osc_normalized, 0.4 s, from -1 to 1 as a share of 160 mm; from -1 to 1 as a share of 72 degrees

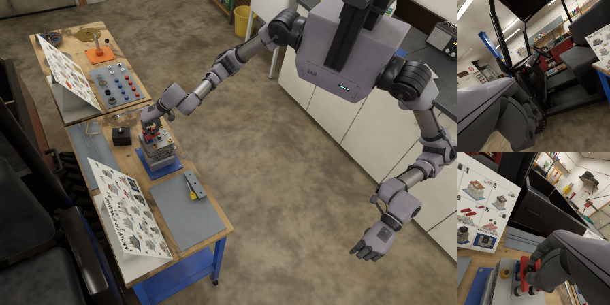R 429 -552 220, 0 0 -100, 64 -77 0, 2, tips 14 34 124, 21 58 125, 5 45 63, -12 43 56, -28 40 51. L 436 359 280, 32 -14 -94, -94 9 -34, 0, tips 21 -44 80, 20 -47 125, 5 -44 74, -11 -40 66, -27 -37 60. Base. Camera 1036 167 1256, -55 -30 -78, -57 81 9

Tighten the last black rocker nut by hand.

[-0.007, 0.003, -0.001, -0.002, 0.000, -0.329, 1.00, 0.004, -0.033, 0.007, 0.006, 0.026, 0.011, 0.000, -0.003, 0.018, -0.001, -0.001, 0.012, -0.002, -0.006, 0.014, 0.000, 0.000, 0.000, 0.000, 0.000, 0.000, 1.00, 0.000, 0.000, 0.000, 0.000, 0.000, 0.000, 0.000, 0.000, 0.000, 0.000, 0.000, 0.000, 0.000, 0.000, 0.000, 0.000, 0.000, 0.000]
